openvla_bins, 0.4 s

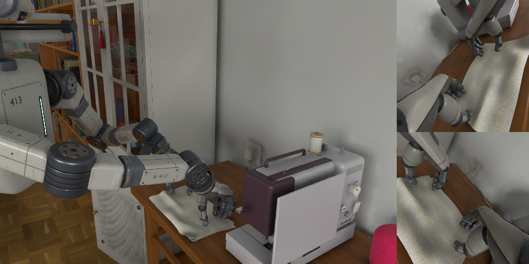R 35 231 877, 1 94 33, 60 -27 75, 37, tips 16 22 125, 21 73 125, 4 73 126, -13 74 122, -27 75 110. L -55 185 1017, 1 95 32, -100 0 4, 37, tips 15 -21 124, 21 -73 125, 3 -73 125, -13 -74 121, -27 -76 109. Camera 512, 0 -95 -32

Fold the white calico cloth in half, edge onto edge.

128 127 128 128 128 128 115 127 123 128 128 131 128 128 131 128 128 131 128 128 131 128 128 127 128 128 128 128 109 128 132 129 128 124 128 129 124 128 128 125 128 128 125 128
